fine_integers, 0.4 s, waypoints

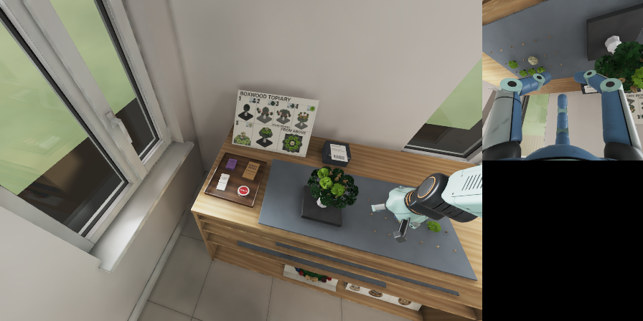R 450 -142 1019, 43 -15 -89, 67 71 21, 43, tips 0 -29 146, 26 14 147, -26 14 146. Base. Head 15 48. Camera 44 231 1570, 65 17 -74, 26 -97 0
44970,-14233,101879,10438,24556,483,4266,0,-2913,14608,2551,1442,14663,-2576,1450,14625,0,0,0,2608,8389

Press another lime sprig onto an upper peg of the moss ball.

44360,-29613,97813,15045,25605,-348,4398,0,-3013,14608,2651,1541,14663,-2675,1564,14625,-2,-13,0,2606,8390
